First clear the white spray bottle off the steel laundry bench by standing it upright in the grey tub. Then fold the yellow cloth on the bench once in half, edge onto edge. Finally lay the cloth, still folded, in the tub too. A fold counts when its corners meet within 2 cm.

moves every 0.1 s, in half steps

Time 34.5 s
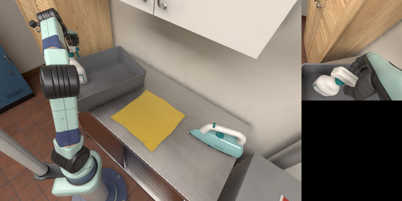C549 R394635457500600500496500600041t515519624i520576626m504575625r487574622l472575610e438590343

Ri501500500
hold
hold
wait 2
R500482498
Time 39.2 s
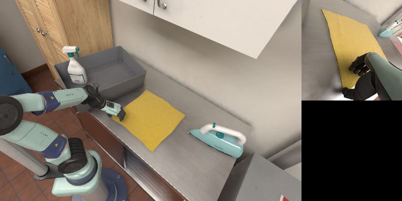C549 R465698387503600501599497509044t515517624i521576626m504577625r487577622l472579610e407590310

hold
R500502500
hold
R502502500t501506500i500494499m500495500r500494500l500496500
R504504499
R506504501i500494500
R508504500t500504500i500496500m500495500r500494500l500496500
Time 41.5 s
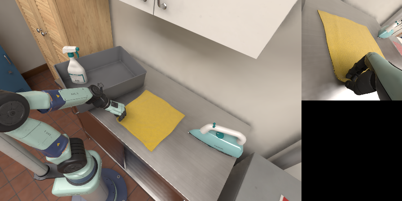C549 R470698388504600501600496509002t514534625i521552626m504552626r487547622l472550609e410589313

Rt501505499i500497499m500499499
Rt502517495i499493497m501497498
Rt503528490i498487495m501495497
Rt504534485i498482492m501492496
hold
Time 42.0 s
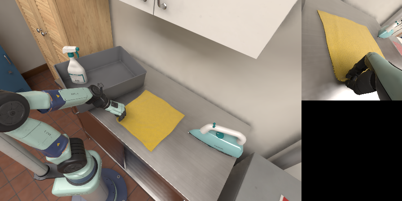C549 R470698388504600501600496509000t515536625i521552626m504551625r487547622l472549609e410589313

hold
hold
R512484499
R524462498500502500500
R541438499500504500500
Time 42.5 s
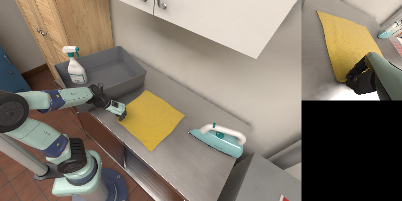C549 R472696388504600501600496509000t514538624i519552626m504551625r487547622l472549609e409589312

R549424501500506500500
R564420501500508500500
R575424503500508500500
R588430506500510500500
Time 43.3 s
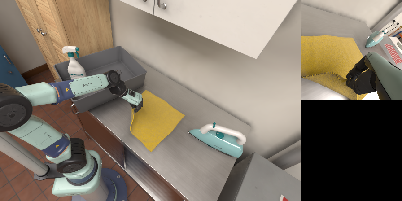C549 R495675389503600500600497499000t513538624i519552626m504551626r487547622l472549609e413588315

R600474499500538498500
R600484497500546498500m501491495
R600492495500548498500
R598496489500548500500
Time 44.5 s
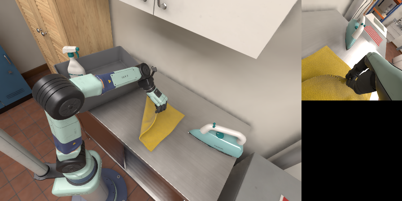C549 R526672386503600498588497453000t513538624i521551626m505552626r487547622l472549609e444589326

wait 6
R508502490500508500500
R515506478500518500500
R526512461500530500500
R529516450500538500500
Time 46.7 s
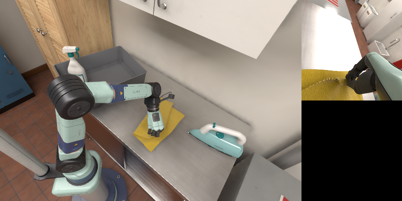C549 R524688355501600497525497403000t511539624i521550625m505553627r487547622l472549609e451590328

R485514479
R493508489500510500500
hold
hold
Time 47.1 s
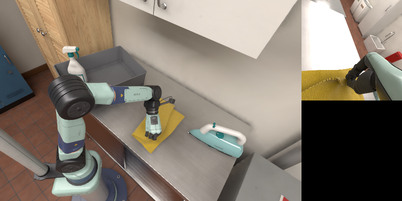C549 R522689353501600497517497401000t511539624i521550625m505553627r487547622l472549609e451591327

hold
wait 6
R502506481500504500500
R503512460500506500500
R497520445500510500500
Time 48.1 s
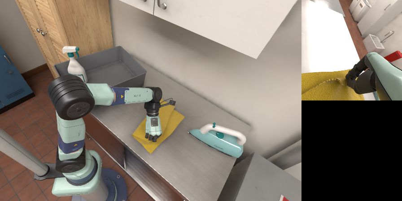C549 R522690351501600497515497401000t511539624i521550625m505553627r487547622l472549609e451591327

R491524443500510500500
R477528454500512500500
R469526466500510500500
R473520482
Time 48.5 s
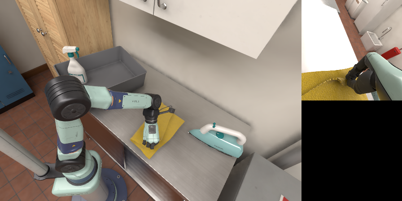C549 R519694343500600497509497400000t511539624i521550625m505553627r487547622l472549609e449590326

hold
hold
hold
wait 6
R497480505500496500500
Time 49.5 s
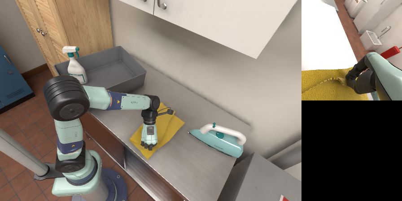C549 R517695342500600497508497400000t511539624i521549625m505553627r487547622l472549609e448590326

R496460511500492500500
R500438516500488500500
R508430515500484500500
R523430509500482500500
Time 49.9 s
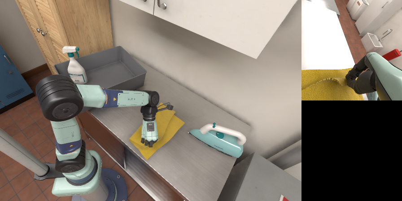C549 R517688344500600497513497401000t511539624i521550625m505553627r487547622l472549609e444589324

R539434501500482500500
R553444492500482500500
R562450485500484500500
R560458484500486500500
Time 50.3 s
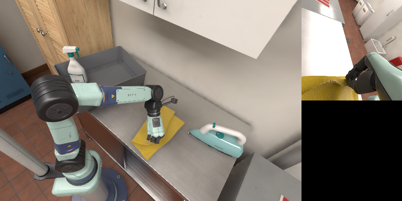C549 R524678343500600497523497403000t511539624i521550625m505553627r487547622l472549609e442588324

R554466485500488500500
R535478490
R519488493
hold
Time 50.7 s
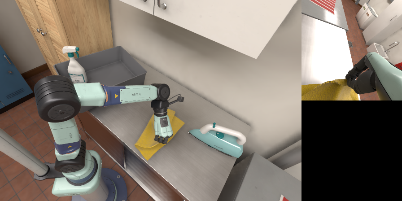C549 R531674342500600497528497404000t512539624i521550625m505553627r487547622l472549609e443589324

R502498500500498498500
hold
hold
hold
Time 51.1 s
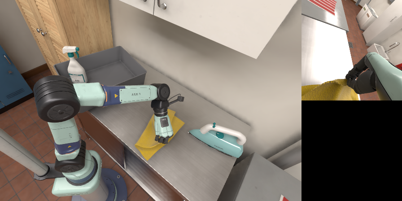C549 R531674341501600497529497404000t512539624i521550625m505553627r487547622l472549609e443589323

hold
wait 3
R508480506500498500500
R517460512500496500500
R527436518500494500500
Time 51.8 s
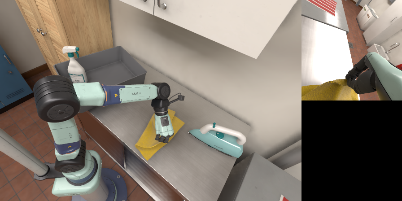C549 R532673342501600497529497404000t512539624i521550625m505553627r487547622l472549609e443589324

R532424523500492500500
R535418525500490500500
R535416527500490500500
R530424524500492500500
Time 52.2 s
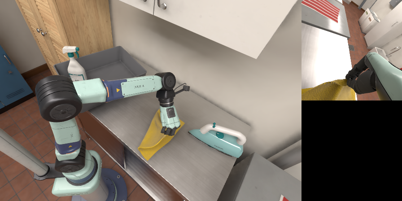C549 R537660346501600497534497406000t512539624i521550625m505553627r487547622l472549609e444589324

R525438519500494500500
R517460512500496500500
hold
hold
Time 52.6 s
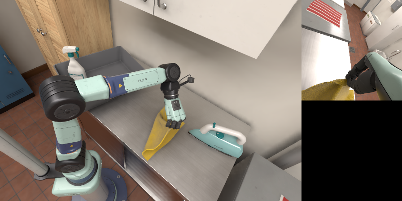C549 R541652348501600497536497407000t512539624i521550625m505553627r487547622l472549609e446589325

hold
hold
hold
hold
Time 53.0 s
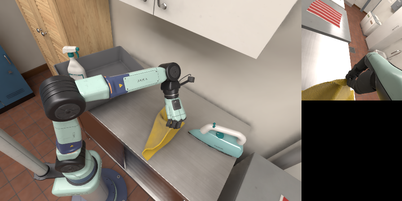C549 R541651348501600497536497407000t512539624i521550625m505553627r487547622l472549609e446589325

hold
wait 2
R489508490500506500500
R477518481500512500500
R464528469500518500500
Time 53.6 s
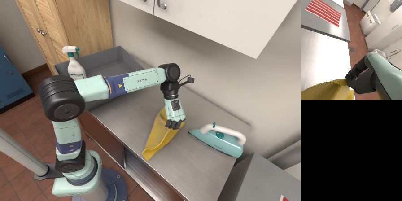C549 R540652347501600497534497406000t512539624i521550625m505553627r487547622l472549609e446589324

R459532464500522500500
R461532466500522500500
R466526471498520500500
R477518481
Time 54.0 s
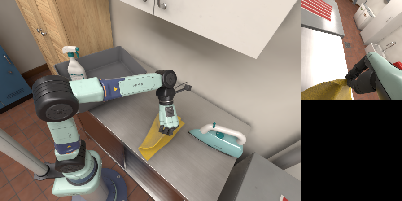C549 R534657343501600497525497403000t511539624i521550625m505553627r487547622l472549609e442588323

hold
hold
hold
hold
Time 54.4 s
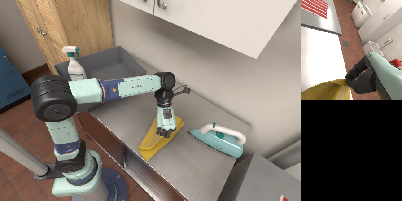C549 R532658341501600496521496402000t511539624i521550625m505553627r487547622l472549609e441588323

hold
hold
hold
hold
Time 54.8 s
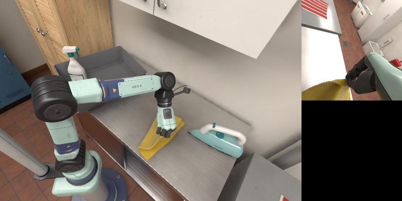C549 R532658341501600496521496402000t511539624i521550625m505553627r487547622l472549609e441588323

hold
hold
R483512498500504500500
R466526496500508500500
R447542494500512500500
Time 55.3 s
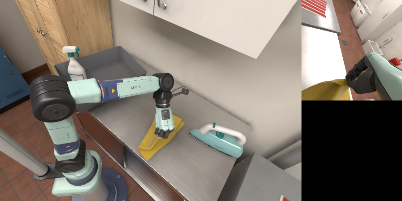C549 R530660341501600496519496402000t511539624i521550625m505553627r487547622l472549609e440588323

R441552493500516500500
R441558493500516500500
R445562494500516500500
R454560494500516500500
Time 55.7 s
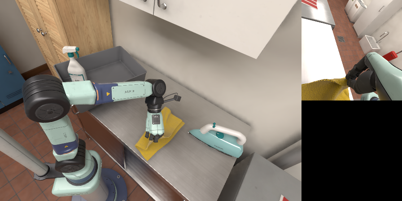C549 R520669340501600496510496401000t511539624i521549625m505553627r487547622l472549609e437588323

R462552495500514502500
R474536496
hold
R494508499
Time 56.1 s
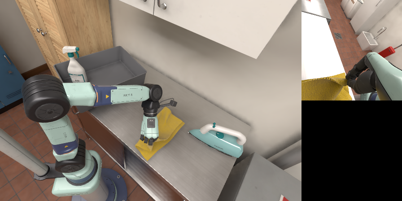C549 R516675339500600497505497400000t511539624i521549625m505553627r487547622l472549609e436588323

hold
hold
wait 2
R501484512500498500500
R501468522500494500500
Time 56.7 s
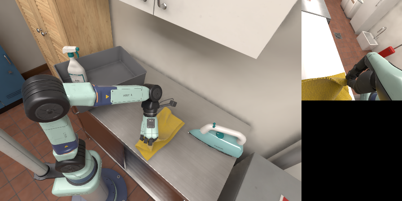C549 R516675339500600497505497400000t511539624i521549625m505553627r487547622l472549609e436588323

R500452537500490500500
R497446542500488500500
R497444548500488500500
R494446553500486500500
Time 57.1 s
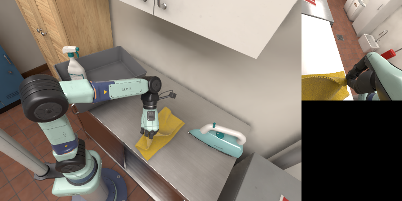C549 R516667345500600497511497401000t511539624i521549625m505553627r487547622l472549609e435587323

R491452558500486500500
R489456560500486500500
R489464556500488500500
R489470550
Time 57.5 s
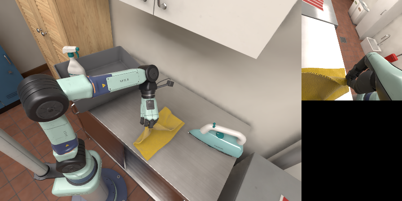C549 R514660354500600496518496402000t511539624i521549625m505553627r487547622l472549609e435587323

R493482532500494500500
R496490519
hold
hold
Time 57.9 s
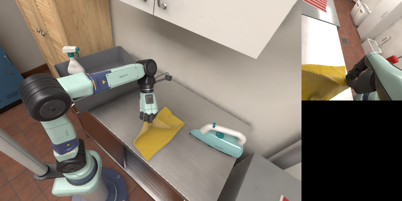C549 R513658358500600496521496402000t511539624i521550625m505553627r487547622l472549609e436588324

R500500500
hold
hold
hold
R487516499502506500500
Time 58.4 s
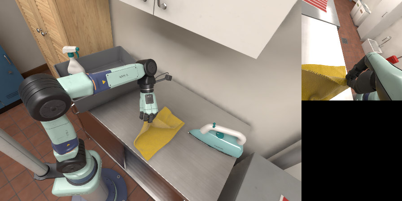C549 R513658358500600496521496402000t511539624i521550625m505553627r487547622l472549609e436588324

R472530496500510500500
R461544491500516500500
R458550485500518500500
R462548480500518500500
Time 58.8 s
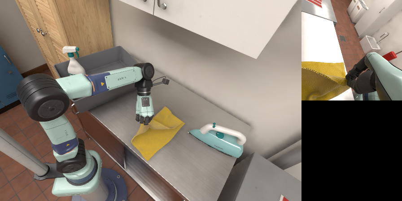C549 R509663357500600497514497401000t511539624i521549625m505553627r487547622l472549609e435587323

R470544476500516500500
R481530482
R489518488500506500500
hold
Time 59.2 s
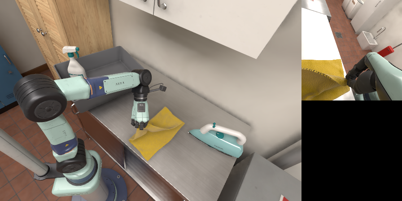C549 R505669354500600497507497400000t511539624i521549625m505553627r487547622l472549609e433587323

hold
R500500500
hold
R506504490
R514510474
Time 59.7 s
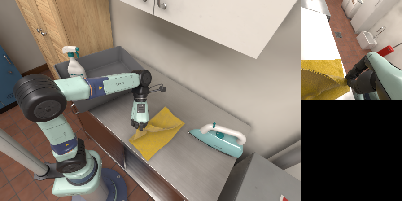C549 R505669354500600497507497400000t511539624i521549625m505553627r487547622l472549609e433587323

R522518456500502500500
R528524444
R529530440500504500500
R527536440
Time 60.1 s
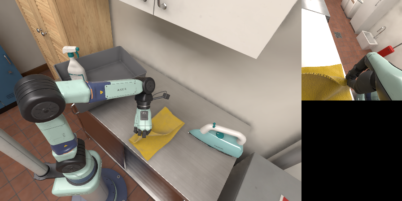C549 R509673345500600497506497400000t511539624i521549625m505553627r487547622l472549609e433587322

R526540443
R522546445500502500500
R517548451
R512550456500502500500
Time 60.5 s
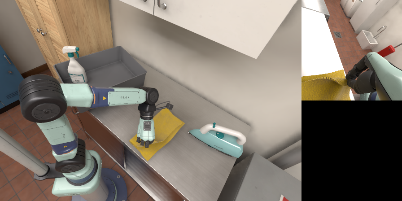C549 R513680337499600497505497400000t511539624i521549625m505553627r487547622l472549609e435587322

R510550465500502498500
R508548471
R504538481
R502524489500502500500
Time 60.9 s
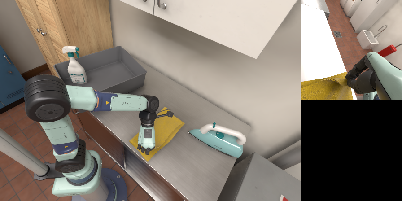C549 R514687333500600497504497400000t511539624i521549625m505553627r487547622l472549609e437588323

hold
hold
hold
R501514496
R503530493
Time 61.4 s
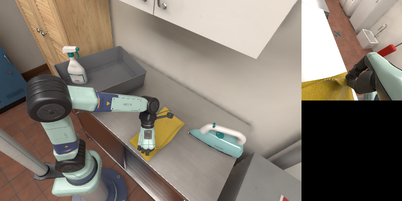C549 R514688332500600497503497400000t511539624i521549625m505553627r487547622l472549609e438588323

R503542493e528504497
R501542498
R500532500
hold
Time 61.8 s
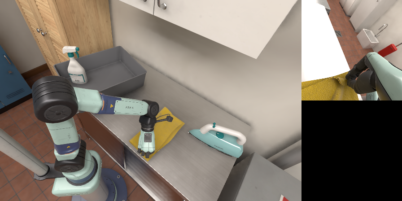C549 R514694332500600497503497400000t511539624i521549625m505553627r487547622l472549609e442588323

hold
hold
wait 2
Rt506520491i499493497m500495496r500505500l499505501
Rt504502498i500506500m499507499r500509500l499512501
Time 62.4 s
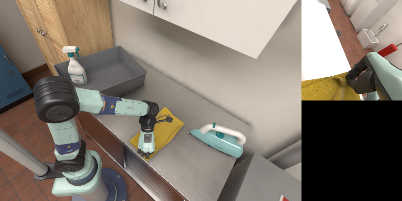C549 R514695332500600497503497400000t511540624i521551626m504554627r487549622l472551609e443588323

Rt504488501i500514500m500512499r499518500l499518501
Rt504485501i500516499m500513499r500513500l500514500
Rt503483501i499515499r501508499l501507499
Rt502488500i500507500m500504500r501506500l501505499
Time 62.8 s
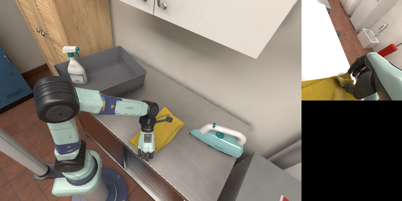C549 R514695332500600497503497400026t515526624i521568625m504568625r488564621l472567609e443588323

Rt501492500r500504500
Rt500498500
Rt499503500i500499500
Rt499505500
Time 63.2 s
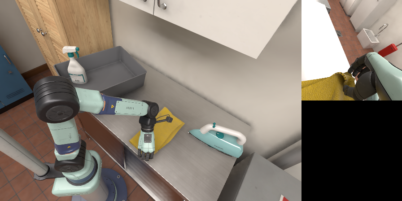C549 R514695332500600497503497400030t516523624i521568625m504568625r487568622l472570609e443588323

hold
hold
hold
R501498479t500501500
R501498461
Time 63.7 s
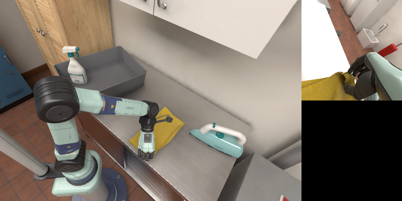C549 R514695331500600497503497400027t515526624i521568625m504568625r487568622l472570609e443588323

R501498442
R502496438500498500500
R501488442500494500500
R501478452500486500500
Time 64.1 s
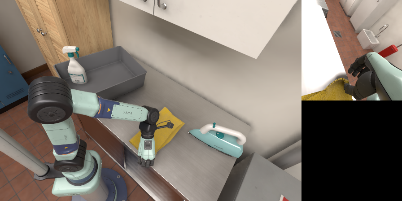C549 R515695322500600497504497400026t515526624i521568625m504568625r487568622l472570609e439588321

R500462465500474500500
R500450475500462500500
R503442487500454500500
R506442499500450500500
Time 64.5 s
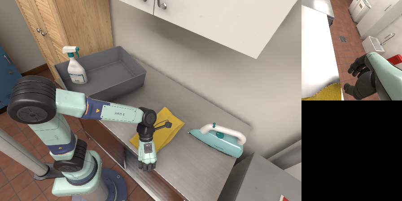C549 R515688318500600497521497402026t515526624i521568625m504568625r487568622l472570609e428587320

R511448512500448500500
R516454525500448500500
R522464540500448500500
R526470551500448500500
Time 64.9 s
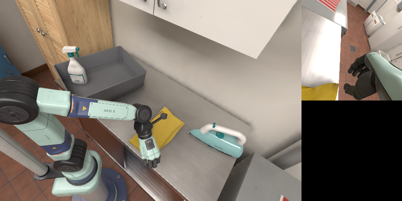C549 R517680321500600498547498412026t515526624i521568625m504568625r487568622l472570609e419587320

R528476559500448500500
R531478561500448500500
R531478563500448500500
R531478563500448500500
